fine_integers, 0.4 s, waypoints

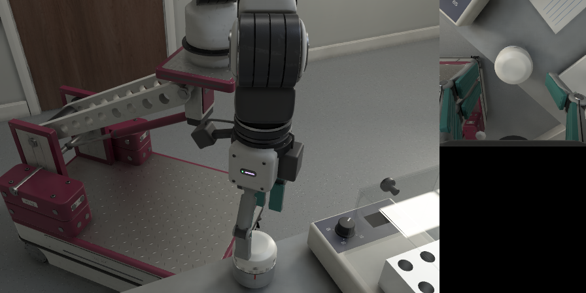R 610 -560 100, 0 0 -100, 0 -100 0, 86. Camera 725 -945 521, -32 74 -59, 92 39 -1
60955,-56046,10007,-31415,-9,20,8595

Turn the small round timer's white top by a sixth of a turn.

60990,-56459,5712,-31413,-8,12,8596
